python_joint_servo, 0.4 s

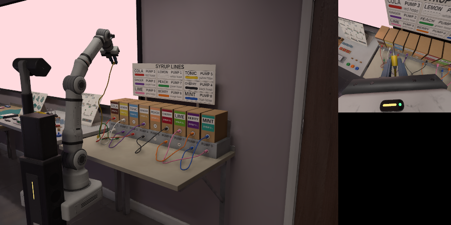R joints 1 1 48 10 89 -11, 505 36 599, 67 18 -73, 25 -97 -1, 16. Torso joints 340. Base. Camera -1031 -1123 639, 88 43 -20, 44 -90 0
arm.servo_j([0.010, 0.011, 0.842, 0.183, 1.548, -0.190])
arm.gripper.move(0.016)
torso.move(0.340)
base.move(0.000, 0.000, 0.000)

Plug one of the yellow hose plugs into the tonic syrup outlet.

arm.servo_j([-0.035, -0.157, 1.369, 0.005, 1.407, -0.003])
arm.gripper.move(0.000)
